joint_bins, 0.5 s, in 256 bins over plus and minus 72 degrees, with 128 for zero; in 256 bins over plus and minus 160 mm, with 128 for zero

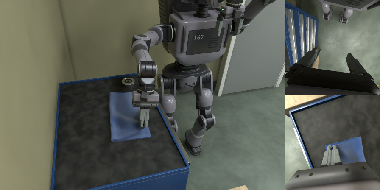R joints 102 39 -103 34 -87 76 3, 634 -502 1030, 30 -14 -94, -16 -98 10, 4. L joints 141 5 -97 75 140 -100 72, 341 -7 1242, 0 0 -100, 0 100 0, 94. Torso joints 375. Camera 1252 -670 1620, -79 21 -58, 25 97 0

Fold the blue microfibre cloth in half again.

126 128 128 129 128 125 127 15 128 128 128 128 128 128 128 255 128
